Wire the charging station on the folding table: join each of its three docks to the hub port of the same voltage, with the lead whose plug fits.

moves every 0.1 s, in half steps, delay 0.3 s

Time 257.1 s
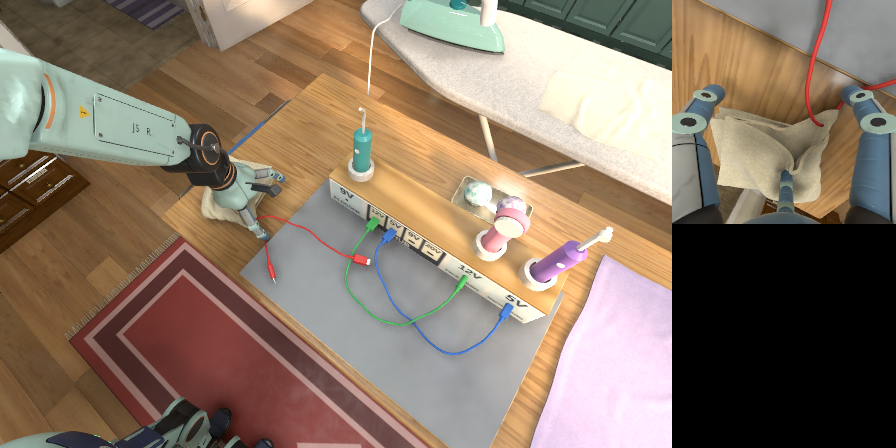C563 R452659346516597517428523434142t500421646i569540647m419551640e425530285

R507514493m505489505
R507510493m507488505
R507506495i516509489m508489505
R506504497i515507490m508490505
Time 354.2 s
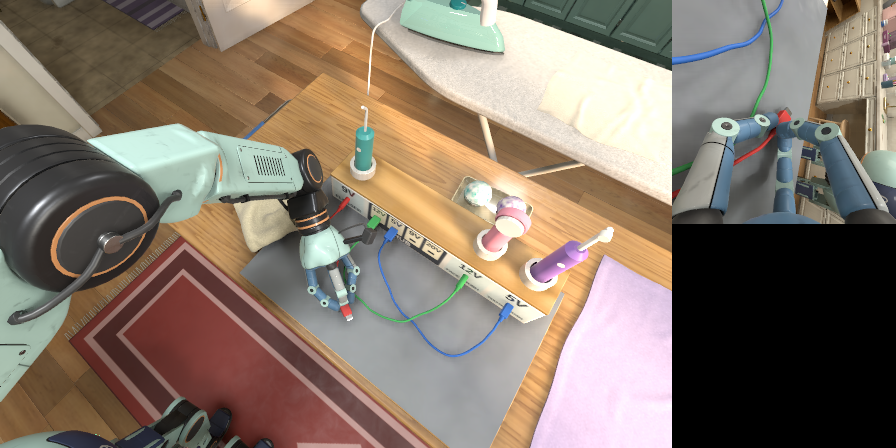C563 R499654290531562428433461437005t500484645i498500637m488508645e447553284

R529488508500490500500
R531494507500484500500i499501500m516477484
R531498507500480500500
R529498506500478498500
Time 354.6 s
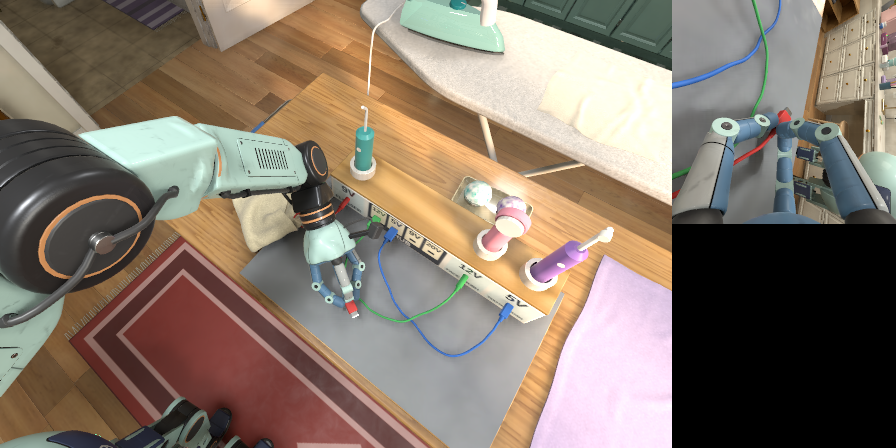C563 R503650291532562429434460436005t500484645i499500637m488508645e448552283

R529498506500478498500
R529496506500478500500
R529496506500478500500
R529496506500480500500t499518490i500501501m515477484
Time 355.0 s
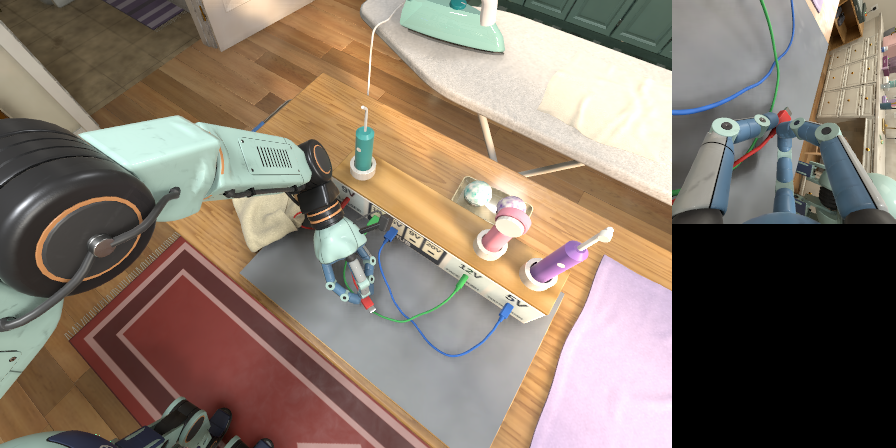C563 R510650292543562434444461427005t500484645i499500637m488508645e448550282

R529498506500480500500
R529498504500478500500
R529496504500478500500
R531496505500478498500
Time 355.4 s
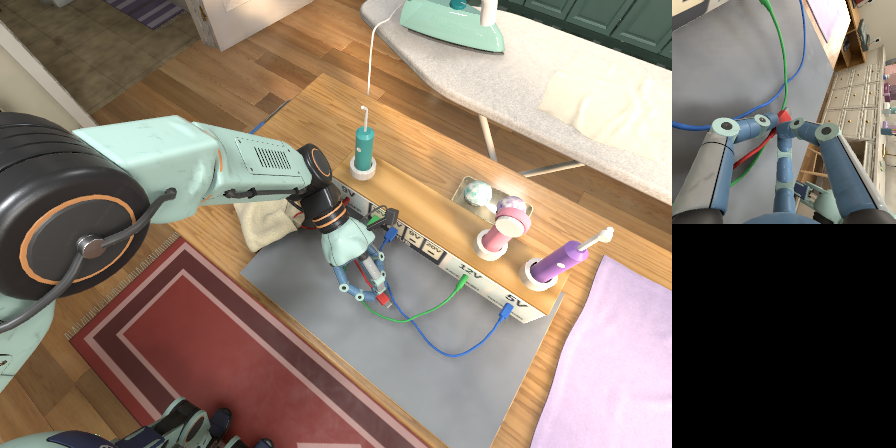C563 R517649294552562441456460419005t500484645i499500638m488508645e449548281

R529498506500480498500
R521498503500486500500
R510500500
R502500500500498500500
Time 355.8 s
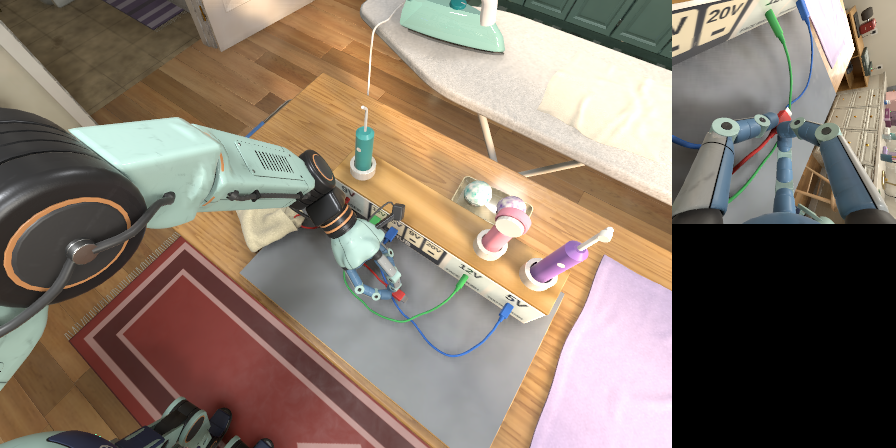C563 R524648295561561450470460414005t500484645i499500638m488508645e450546279

hold
hold
Rt499518490i501501500m516478484
Rt499518490
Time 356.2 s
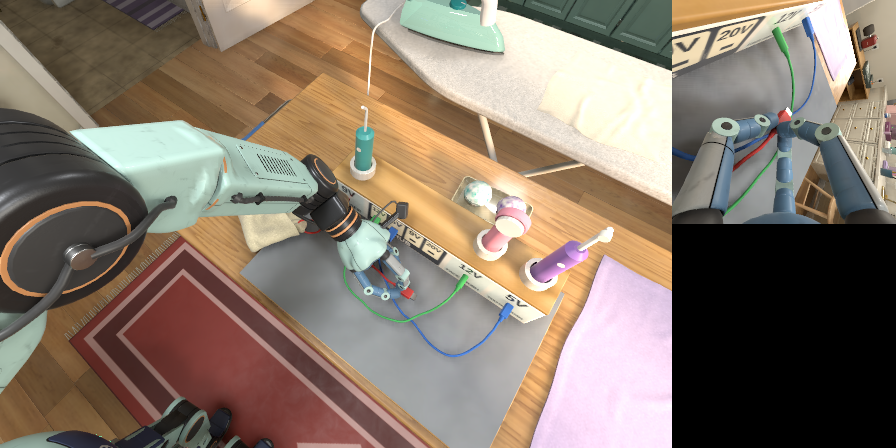C563 R526648295563561453474460412005t500484645i499500638m488508645e450545278

Rt499518490
Rt499517490i493495494m517480484
hold
R502500500t499522486i496498497m521476478
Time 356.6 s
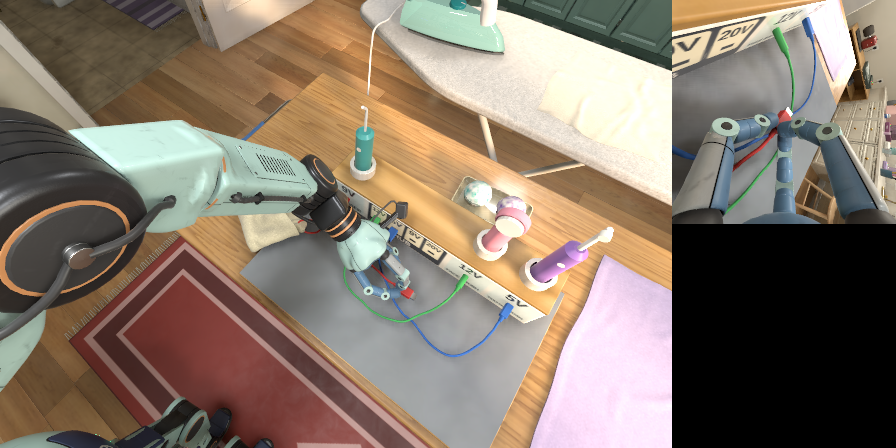C563 R526648295564561453474460412005t500484645i500501638m488508645e450545278

R506502497t499523486m522475477
R505502495t499523486m523475477
R505502495t499521488m521475479
R505502495
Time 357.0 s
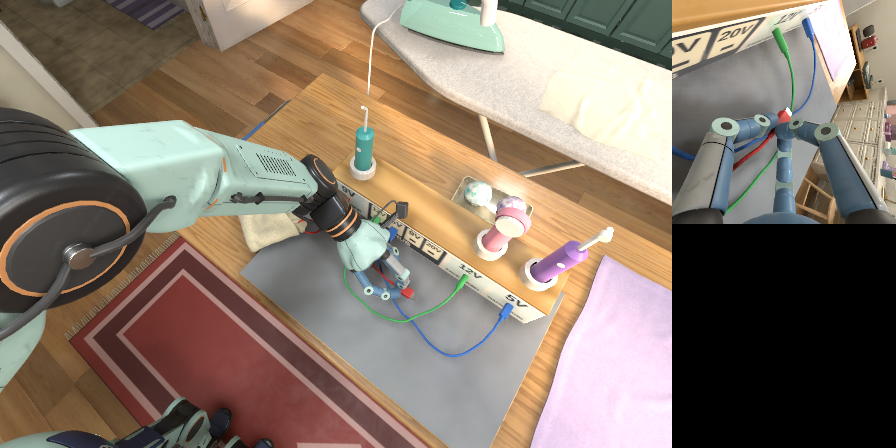C563 R526648295564561453474460412006t500484644i498499636m488508644e451545278

R505504495t499521488
R505502495t499522487i497500499m521475478
R505502495
R505502495
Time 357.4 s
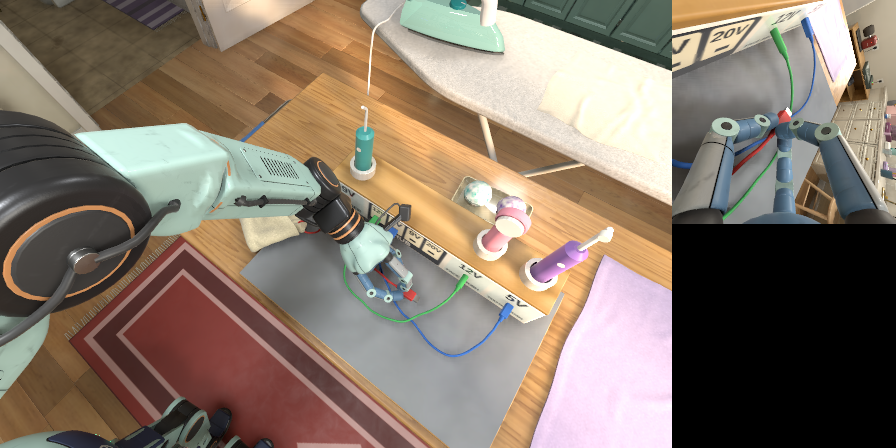C563 R527649294564561453474460412006t500484644i498499636m488508644e452546278

R505502495
R505502495
R505502493
R505502493
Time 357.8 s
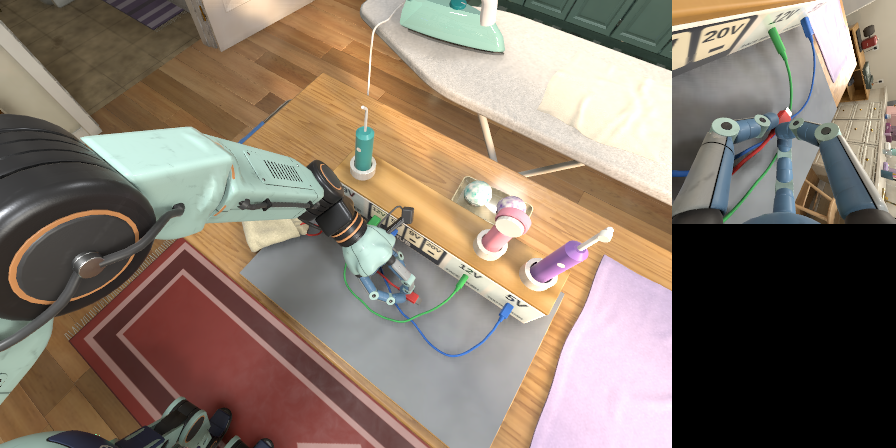C563 R529649293564561453474460412006t500484644i498499636m488508644e452546277

R505502495
R506502497
R508500497t499522487i498501500
R508498497
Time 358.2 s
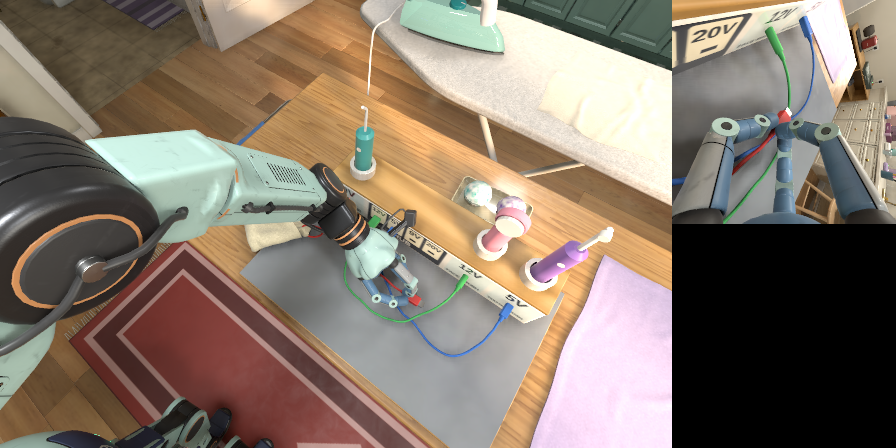C563 R530650292563561453474460412006t500484644i498499636m488508644e453546277

R506500497
R506500497
R505500495
R507500495
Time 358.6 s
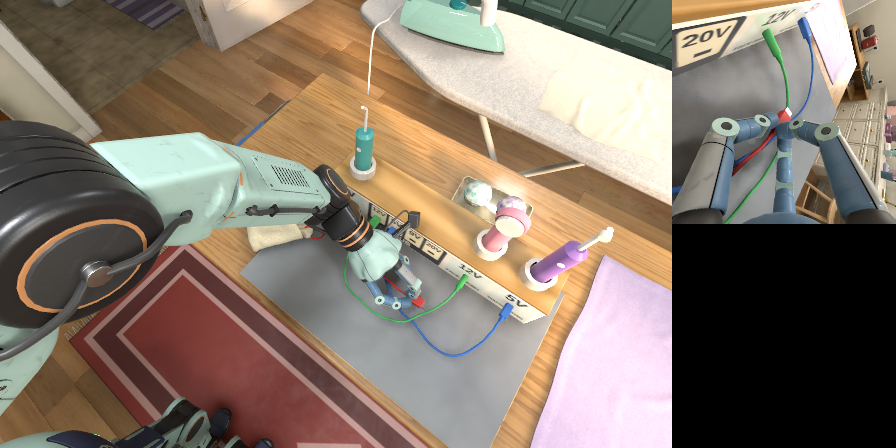C563 R531649291563561453474460412006t500484644i498499636m488508644e454546276

R505500495
R505500495
R505500495
R507500495t499522487
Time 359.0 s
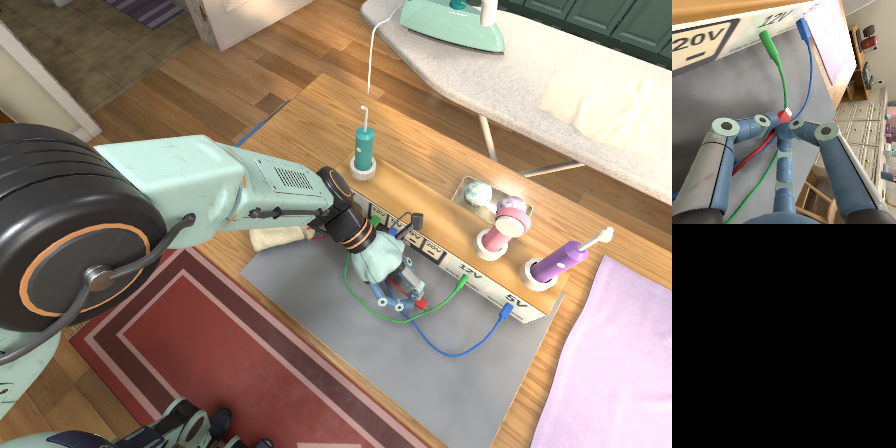C563 R532650290563561453474460412006t500484644i498499636m488508644e454546276

R507500495t499522486i498502500
R505500495t499522486
R505500495t499522487
R505500495t499521488m520475479
